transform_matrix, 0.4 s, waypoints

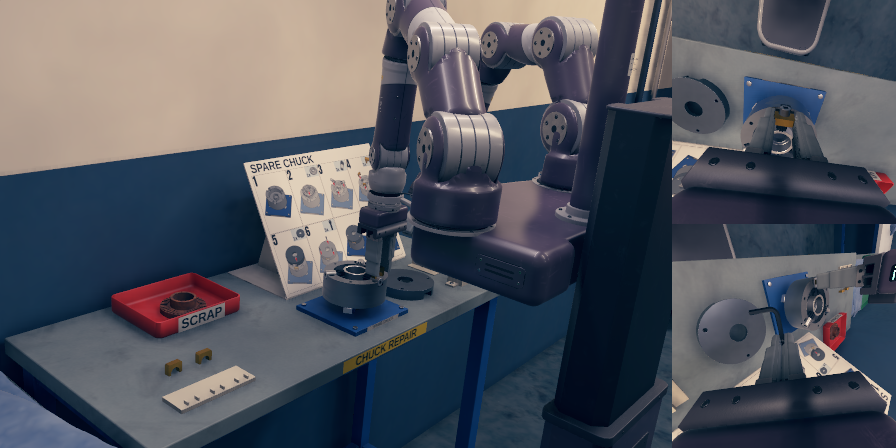R 388 -163 144, -2 71 -71, -1 71 71, 5. L 326 11 116, 0 0 -100, -2 100 0, 27. Base. Camera -486 1050 616, 64 -71 -30, -73 -68 7
right matrix: -1.000 -0.015 -0.016 0.388 -0.022 0.708 0.706 -0.163 0.001 0.706 -0.708 0.144; gripper: 0.005
left matrix: -1.000 -0.024 -0.001 0.326 -0.024 1.000 0.001 0.011 0.001 0.001 -1.000 0.116; gripper: 0.027
base: 0.000 0.000 0.000

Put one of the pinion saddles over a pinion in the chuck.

right matrix: -1.000 -0.014 -0.016 0.388 -0.022 0.708 0.706 -0.163 0.001 0.706 -0.708 0.144; gripper: 0.000
left matrix: -1.000 -0.024 -0.001 0.326 -0.024 1.000 0.001 0.013 0.001 0.001 -1.000 0.114; gripper: 0.021
